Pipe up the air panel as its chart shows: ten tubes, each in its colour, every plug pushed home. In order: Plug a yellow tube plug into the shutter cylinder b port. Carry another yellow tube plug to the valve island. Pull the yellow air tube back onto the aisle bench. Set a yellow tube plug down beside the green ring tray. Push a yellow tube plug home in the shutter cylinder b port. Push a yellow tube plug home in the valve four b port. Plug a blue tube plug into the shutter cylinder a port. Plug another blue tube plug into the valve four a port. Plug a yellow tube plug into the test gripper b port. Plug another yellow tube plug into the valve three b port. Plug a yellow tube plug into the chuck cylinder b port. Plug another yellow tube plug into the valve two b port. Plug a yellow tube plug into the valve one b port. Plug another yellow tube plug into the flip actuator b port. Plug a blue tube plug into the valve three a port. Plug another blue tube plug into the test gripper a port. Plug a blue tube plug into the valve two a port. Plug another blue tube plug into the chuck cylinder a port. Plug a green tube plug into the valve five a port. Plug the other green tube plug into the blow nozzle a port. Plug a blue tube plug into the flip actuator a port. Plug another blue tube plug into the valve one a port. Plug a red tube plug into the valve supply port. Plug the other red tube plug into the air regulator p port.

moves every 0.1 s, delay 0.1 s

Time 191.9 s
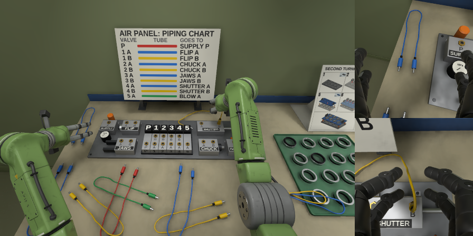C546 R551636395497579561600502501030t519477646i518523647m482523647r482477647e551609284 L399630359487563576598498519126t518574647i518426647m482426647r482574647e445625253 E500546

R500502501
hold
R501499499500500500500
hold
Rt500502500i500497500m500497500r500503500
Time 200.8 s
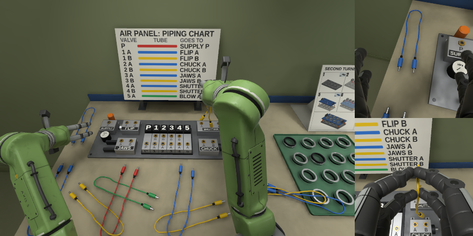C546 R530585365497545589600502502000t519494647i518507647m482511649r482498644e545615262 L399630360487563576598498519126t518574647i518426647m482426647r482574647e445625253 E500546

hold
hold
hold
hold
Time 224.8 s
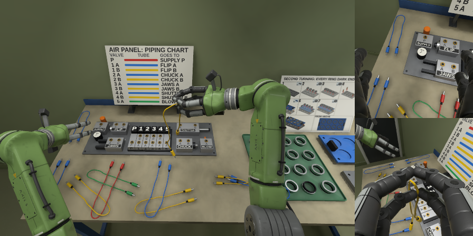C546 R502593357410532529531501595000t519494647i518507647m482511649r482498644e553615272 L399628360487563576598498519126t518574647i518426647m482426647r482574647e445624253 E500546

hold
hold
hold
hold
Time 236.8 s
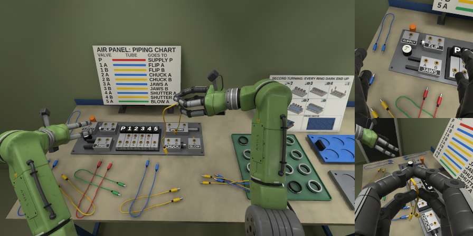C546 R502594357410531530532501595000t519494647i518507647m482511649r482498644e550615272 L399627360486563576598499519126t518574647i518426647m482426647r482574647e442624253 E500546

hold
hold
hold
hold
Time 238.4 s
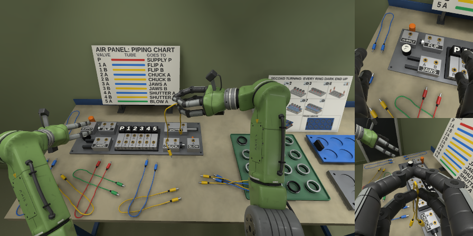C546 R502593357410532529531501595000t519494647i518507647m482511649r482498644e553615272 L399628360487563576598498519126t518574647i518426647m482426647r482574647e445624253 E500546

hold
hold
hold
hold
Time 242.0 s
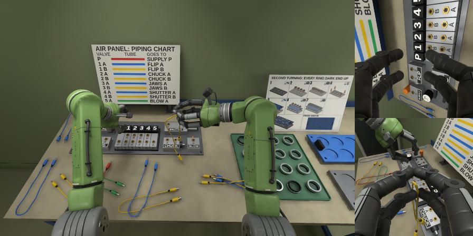C546 R502609359410532529531501595000t519494647i518507647m482511649r482498644e553623270 L446636372508584554491554417030t518523647i518477646m482477646r482523646e448619272 E500546

R500504500 L512505495499516508500
R500504499 L512505495499516508500
R500502499 L512505494499515508500
L512506493499515508500
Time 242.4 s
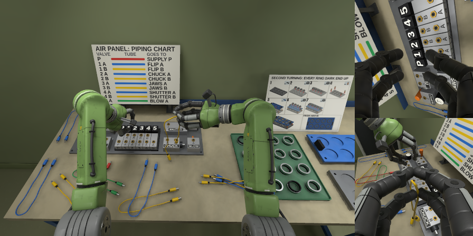C546 R501611360410532529531501595000t519494647i518507647m482511649r482498644e553623269 L451638370510586550466550421030t518523647i518477646m482477646r482523646e449620272 E500546

L512507492499516508500
L512507492499516508500
L512507492499516507500
L512508492499516507500
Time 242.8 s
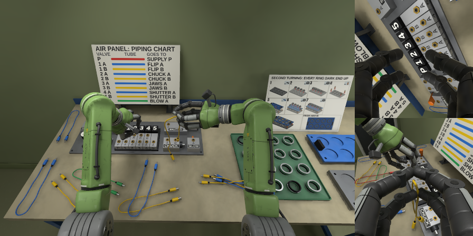C546 R501611360410532529531501595000t519494647i518507647m482511649r482498644e553623269 L455642366511588546440543432030t518523647i518477646m482477646r482523646e451621271 E500546

L512508491499516507500
L512509491499516507500
L512509490499516507500
L512509490500516507500
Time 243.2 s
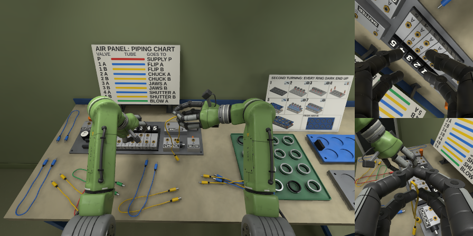C546 R501611360410532529531501595000t519494647i518507647m482511649r482498644e553623269 L459645363512590543424536446030t518523647i518477646m482477646r482523646e452623270 E500546

L513509490500516507500
L513510490499516506500
L513510490499516506500
R500500499 L513510489500516506500
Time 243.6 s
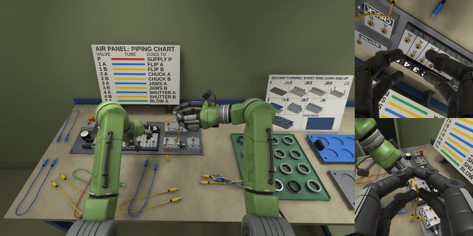C546 R501611360410532529531501595000t519494647i518507647m482511649r482498644e553623270 L463649360513591539411528465030t518523647i518477646m482477646r482523646e453625268 E500546

L513510490500516506500
L513511490500516506500
L514512489500517506500
L514512489500517506500
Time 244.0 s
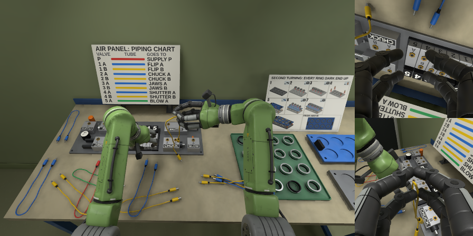C546 R501611360410532529531501595000t519494647i518507647m482511649r482498644e553623269 L469655355513592536402518490030t518523647i518477646m482477646r482523646e454627265 E500546

L515513488501516506500
L515516486501516506500
L515517485500517505500
L515518485500517505500
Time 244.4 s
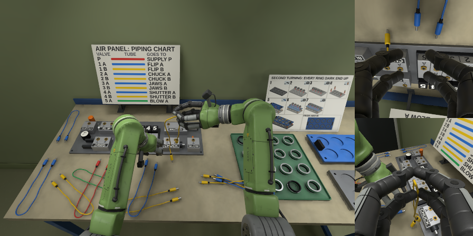C546 R501611360410532529531501595000t519494647i518507647m482511649r482498644e553623269 L473660351513593534401510511030t518523647i518477646m482477646r482523646e455630262 E500546

L516518485501516505500
L516520485501516505500
L515519485501516505500
L514517486500514504500
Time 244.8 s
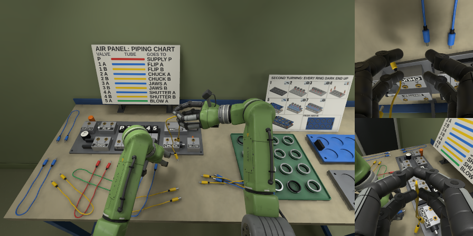C546 R501611360410532529531501595000t519494647i518507647m482511649r482498644e553623270 L480668346514594531406503534030t518523647i518477646m482477646r482523646e455633258 E500546

L512513489500511503500
L508509492500508502500
L504505495
hold
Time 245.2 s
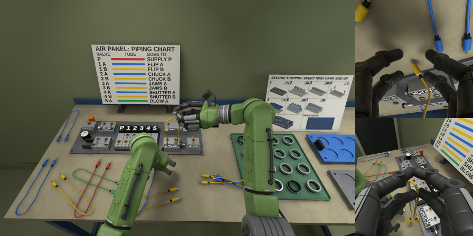C546 R501611360410532529531501595000t519494647i518507647m482511649r482498644e553623270 L484673343514595529412499548030t518523647i518477646m482477646r482523646e456635255 E500546

hold
hold
hold
hold
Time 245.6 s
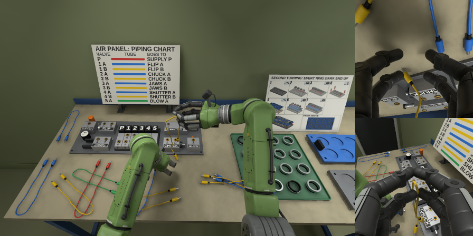C546 R501611360410532529531501595000t519494647i518507647m482511649r482498644e553623270 L484674343515595529412499548030t518523647i518477646m482477646r482523646e456635255 E500546

hold
hold
hold
hold
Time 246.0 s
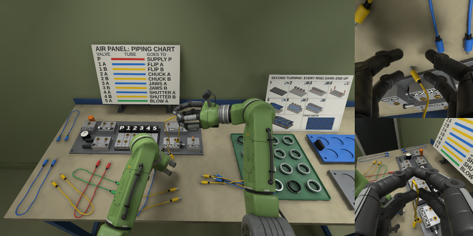C546 R501611360410532529531501595000t519494647i518507647m482511649r482498644e553623270 L484674343515595529412499548030t518523647i518477646m482477646r482523646e456635255 E500546

hold
hold
hold
hold
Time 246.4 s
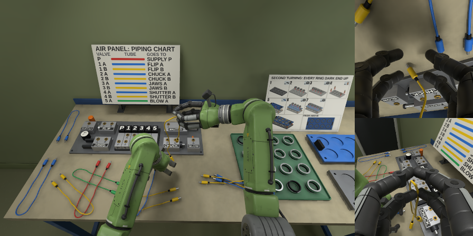C546 R501611360410532529531501595000t519494647i518507647m482511649r482498644e553623270 L484674343515595529412499548030t518523647i518477646m482477646r482523646e456635255 E500546

hold
hold
hold
hold
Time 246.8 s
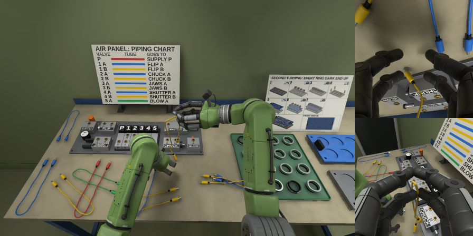C546 R501611360410532529531501595000t519494647i518507647m482511649r482498644e553623270 L484674343515595529412499548030t518523647i518477646m482477646r482523646e456635255 E500546

hold
hold
hold
hold
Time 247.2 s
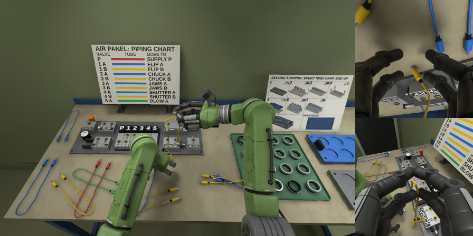C546 R501611360410532529531501595000t519494647i518507647m482511649r482498644e553623270 L484674343515595529412499548030t518523647i518477646m482477646r482523646e456635255 E500546

hold
hold
hold
hold
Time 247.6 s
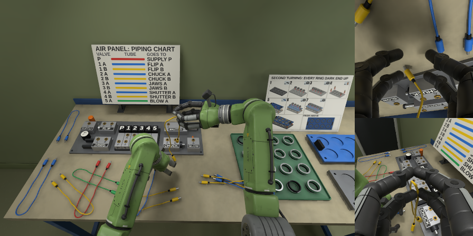C546 R501611360410532529531501595000t519494647i518507647m482511649r482498644e553623270 L484674343515595529412499548030t518523647i518477646m482477646r482523646e456635255 E500546

hold
hold
hold
hold
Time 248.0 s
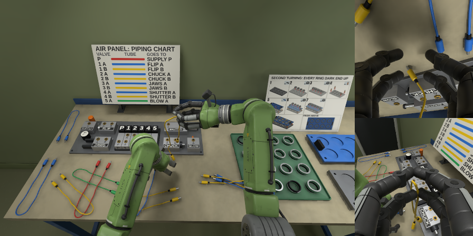C546 R501611360410532529531501595000t519494647i518507647m482511649r482498644e553623270 L484674343515595529412499548030t518523647i518477646m482477646r482523646e456635255 E500546

hold
hold
hold
hold
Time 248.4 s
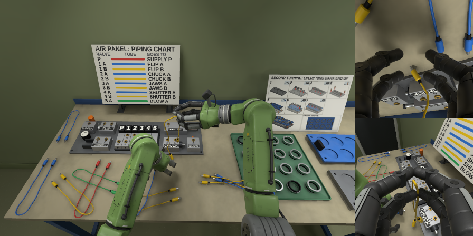C546 R501611360410532529531501595000t519494647i518507647m482511649r482498644e553623270 L484674343515595529412499548030t518523647i518477646m482477646r482523646e456635255 E500546

hold
hold
hold
hold
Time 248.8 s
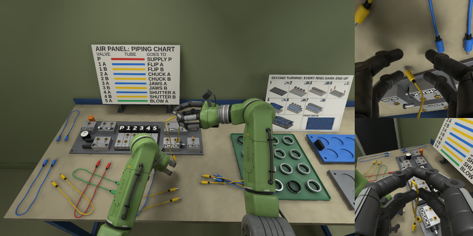C546 R501611360410532529531501595000t519494647i518507647m482511649r482498644e553623270 L484674343515595529412499548030t518523647i518477646m482477646r482523646e456635255 E500546

hold
hold
hold
hold
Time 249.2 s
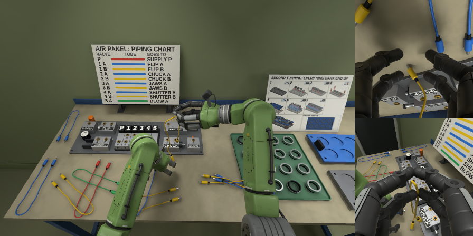C546 R501611360410532529531501595000t519494647i518507647m482511649r482498644e553623270 L484674343515595529412499548030t518523647i518477646m482477646r482523646e456635255 E500546

hold
hold
hold
hold
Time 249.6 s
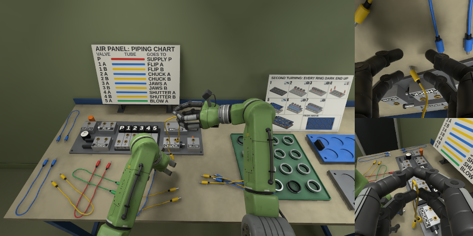C546 R501611360410532529531501595000t519494647i518507647m482511649r482498644e553623270 L484674343515595529412499548030t518523647i518477646m482477646r482523646e456635255 E500546

hold
hold
hold
hold
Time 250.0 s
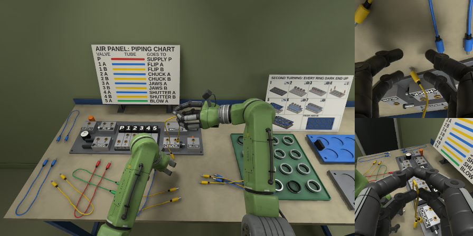C546 R501611360410532529531501595000t519494647i518507647m482511649r482498644e553623270 L484674343515595529412499548030t518523647i518477646m482477646r482523646e456635255 E500546

hold
hold
hold
hold
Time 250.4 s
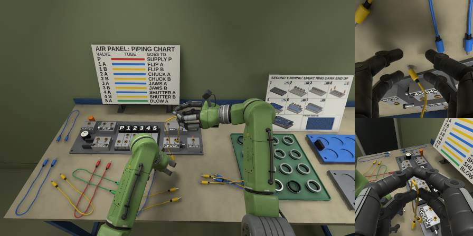C546 R501611360410532529531501595000t519494647i518507647m482511649r482498644e553623270 L484674343515595529412499548030t518523647i518477646m482477646r482523646e456635255 E500546

hold
hold
hold
hold
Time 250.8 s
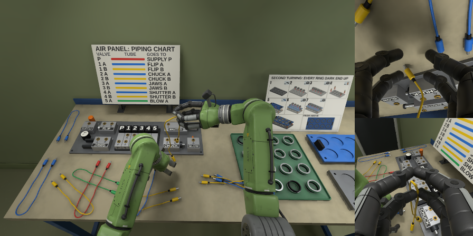C546 R501611360410532529531501595000t519494647i518507647m482511649r482498644e553623270 L484674343515595529412499548030t518523647i518477646m482477646r482523646e456635255 E500546

hold
hold
hold
hold
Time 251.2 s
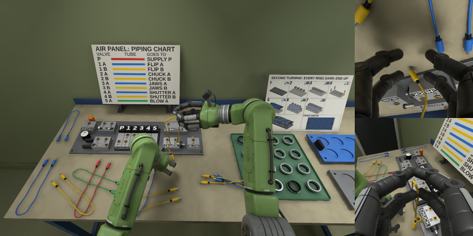C546 R501611360410532529531501595000t519494647i518507647m482511649r482498644e553623270 L484674343515595529412499548030t518523647i518477646m482477646r482523646e456635255 E500546

hold
hold
hold
hold
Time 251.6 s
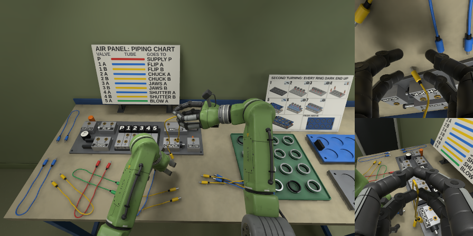C546 R501611360410532529531501595000t519494647i518507647m482511649r482498644e553623270 L484674343515595529412499548030t518523647i518477646m482477646r482523646e456635255 E500546

hold
hold
hold
hold
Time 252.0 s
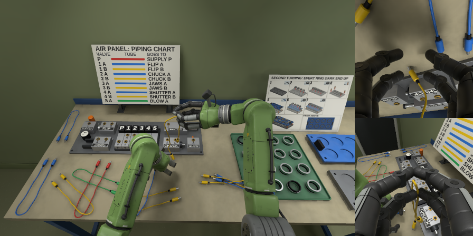C546 R501611360410532529531501595000t519494647i518507647m482511649r482498644e553623270 L484674343515595529412499548030t518523647i518477646m482477646r482523646e456635255 E500546

hold
hold
hold
hold
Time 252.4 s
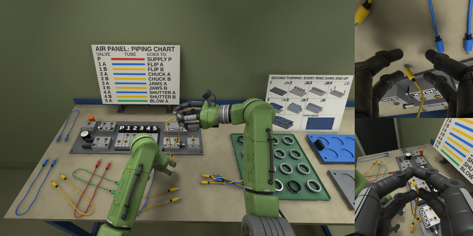C546 R501611360410532529531501595000t519494647i518507647m482511649r482498644e553623270 L484674343515595529412499548030t518523647i518477646m482477646r482523646e456635255 E500546

hold
hold
hold
hold
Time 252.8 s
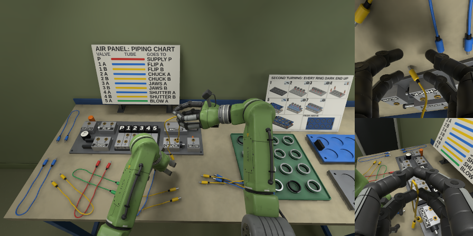C546 R501611360410532529531501595000t519494647i518507647m482511649r482498644e553623270 L484674343515595529412499548030t518523647i518477646m482477646r482523646e456635255 E500546

hold
hold
hold
hold
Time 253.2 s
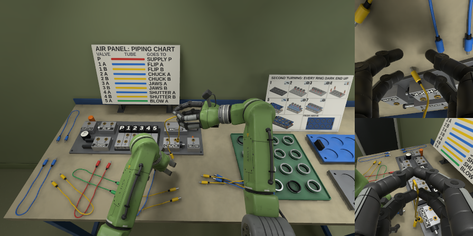C546 R501611360410532529531501595000t519494647i518507647m482511649r482498644e553623270 L484674343515595529412499548030t518523647i518477646m482477646r482523646e456635255 E500546

hold
hold
hold
hold
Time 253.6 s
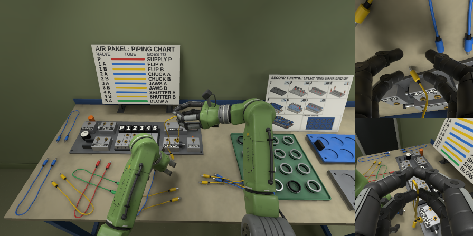C546 R501611360410532529531501595000t519494647i518507647m482511649r482498644e553623270 L484674343515595529412499548030t518523647i518477646m482477646r482523646e456635255 E500546

hold
hold
hold
hold
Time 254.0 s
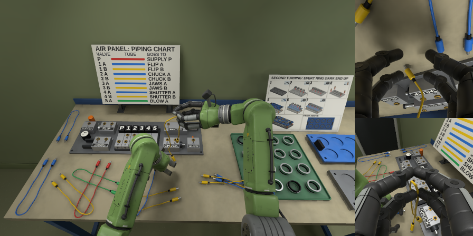C546 R501611360410532529531501595000t519494647i518507647m482511649r482498644e553623270 L484674343515595529412499548030t518523647i518477646m482477646r482523646e456635255 E500546

hold
hold
hold
hold
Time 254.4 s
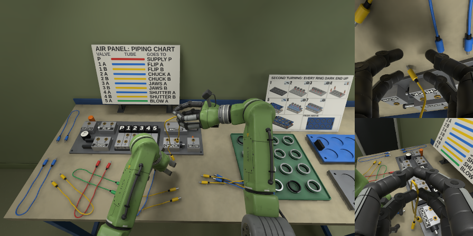C546 R501611360410532529531501595000t519494647i518507647m482511649r482498644e553623270 L484674343515595529412499548030t518523647i518477646m482477646r482523646e456635255 E500546

hold
hold
hold
hold
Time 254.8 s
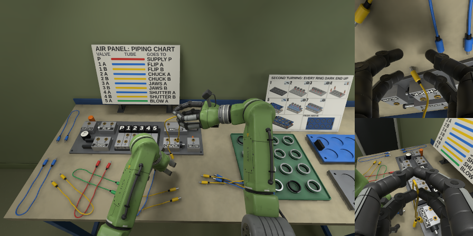C546 R501611360410532529531501595000t519494647i518507647m482511649r482498644e553623270 L484674343515595529412499548030t518523647i518477646m482477646r482523646e456635255 E500546

hold
hold
hold
hold
hold
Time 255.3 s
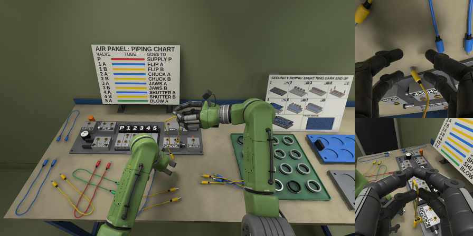C546 R501611360410532529531501595000t519494647i518507647m482511649r482498644e553623270 L484674343515595529412499548030t518523647i518477646m482477646r482523646e456635255 E500546

hold
hold
hold
hold
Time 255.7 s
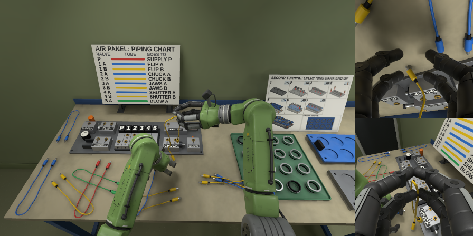C546 R501611360410532529531501595000t519494647i518507647m482511649r482498644e553623270 L484674343515595529412499548030t518523647i518477646m482477646r482523646e456635255 E500546

hold
hold
hold
hold
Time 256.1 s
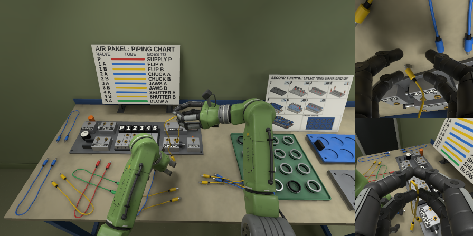C546 R501611360410532529531501595000t519494647i518507647m482511649r482498644e553623270 L484674343515595529412499548030t518523647i518477646m482477646r482523646e456635255 E500546

hold
hold
hold
hold
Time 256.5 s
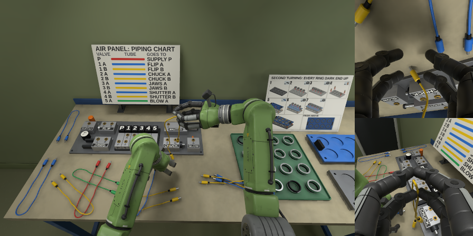C546 R501611360410532529531501595000t519494647i518507647m482511649r482498644e553623270 L484674343515595529412499548030t518523647i518477646m482477646r482523646e456635255 E500546

hold
hold
hold
hold
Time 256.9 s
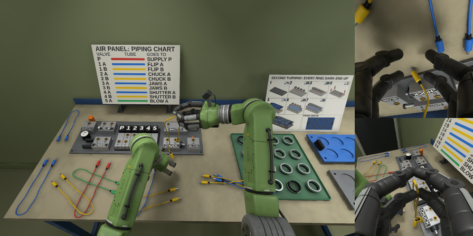C546 R501611360410532529531501595000t519494647i518507647m482511649r482498644e553623270 L484674343515595529412499548030t518523647i518477646m482477646r482523646e456635255 E500546

hold
hold
hold
hold
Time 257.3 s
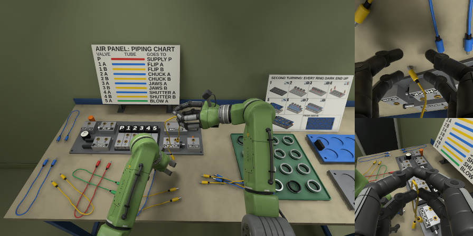C546 R501611360410532529531501595000t519494647i518507647m482511649r482498644e553623270 L484674343515595529412499548030t518523647i518477646m482477646r482523646e456635255 E500546

hold
hold
hold
hold
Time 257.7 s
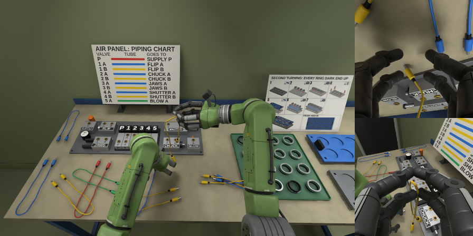C546 R501611360410532529531501595000t519494647i518507647m482511649r482498644e553623270 L484674343515595529412499548030t518523647i518477646m482477646r482523646e456635255 E500546

hold
hold
hold
hold
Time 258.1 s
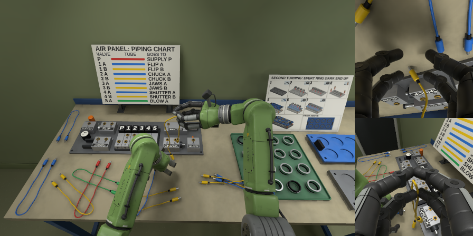C546 R501611360410532529531501595000t519494647i518507647m482511649r482498644e553623270 L484674343515595529412499548030t518523647i518477646m482477646r482523646e456635255 E500546

hold
hold
hold
hold
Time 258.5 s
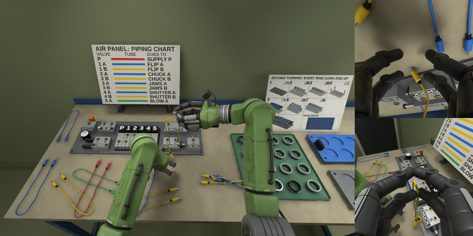C546 R501611360410532529531501595000t519494647i518507647m482511649r482498644e553623270 L484674343515595529412499548030t518523647i518477646m482477646r482523646e456635255 E500546

hold
hold
hold
hold
